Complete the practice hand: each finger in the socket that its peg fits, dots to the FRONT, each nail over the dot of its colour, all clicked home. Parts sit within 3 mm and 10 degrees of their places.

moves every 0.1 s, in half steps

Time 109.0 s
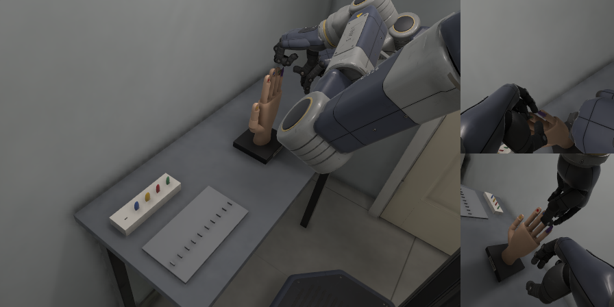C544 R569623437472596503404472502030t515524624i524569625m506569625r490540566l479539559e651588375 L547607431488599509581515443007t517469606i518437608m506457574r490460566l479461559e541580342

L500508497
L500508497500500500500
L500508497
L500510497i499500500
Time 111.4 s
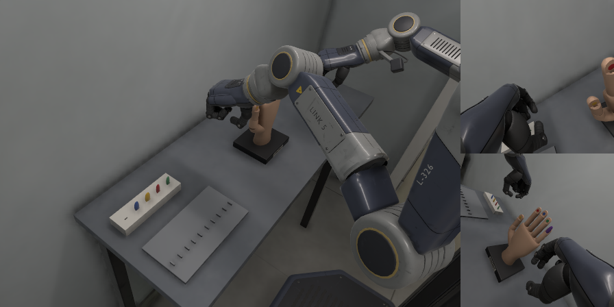C544 R569623437472596503404472502030t515524624i524569625m506569625r490540566l479539559e651588375 L508622396494599510583510445007t518469606i518437608m506456574r490460566l479461559e565593306

L416544458500498500500
L416544458500498497500
L419542458
L421542459e457492484
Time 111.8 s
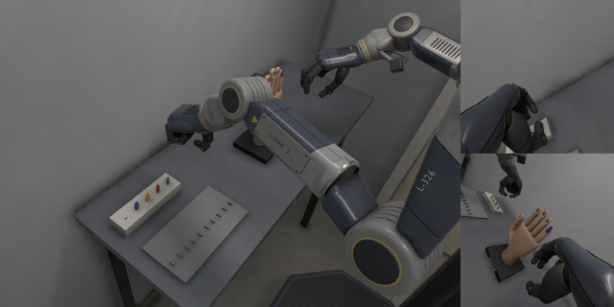C544 R569623437472596503404472502030t515524624i524569625m506569625r490540566l479539559e651588375 L490632387496599509584509446007t518469606i518437608m506456574r490460566l479461559e560592304

L437548467500498500500
L457550477
L480544487
L494534495
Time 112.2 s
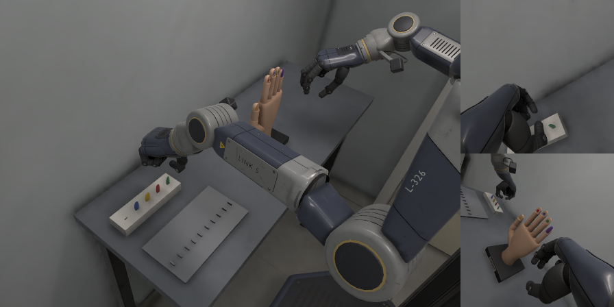C544 R569623437472596503404472502030t515524624i524569625m506569625r490540566l479539559e651588375 L479643381496600509584508446007t518469606i518437608m506456574r490460566l479461559e554591302

L501520498
hold
hold
L503498500501500498500
